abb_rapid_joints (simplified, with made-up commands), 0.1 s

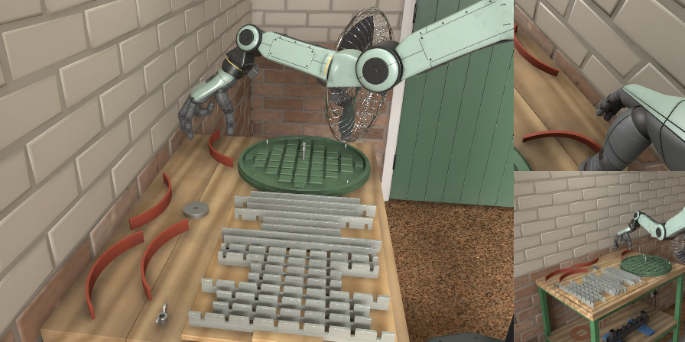R joints 42 52 48 23 -71 -41, 712 -449 55, -1 -1 -100, 100 -5 -1, 88, tips 19 2 149, 31 108 150, 8 110 150, -14 48 80. Torso joints 627. Base. Camera 776 733 514, -14 -88 -44, -99 16 -1
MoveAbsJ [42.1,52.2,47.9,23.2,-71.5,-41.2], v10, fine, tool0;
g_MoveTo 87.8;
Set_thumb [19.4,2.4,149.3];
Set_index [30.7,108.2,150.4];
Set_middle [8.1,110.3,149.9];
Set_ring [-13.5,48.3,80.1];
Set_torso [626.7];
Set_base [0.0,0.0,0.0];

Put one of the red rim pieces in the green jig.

MoveAbsJ [42.3,52.8,46.1,24.3,-71.1,-43.5], v80, fine, tool0;
g_MoveTo 72.4;
Set_thumb [19.4,11.4,149.2];
Set_index [30.7,102.3,150.4];
Set_middle [8.1,102.8,149.9];
Set_ring [-13.5,48.3,79.5];
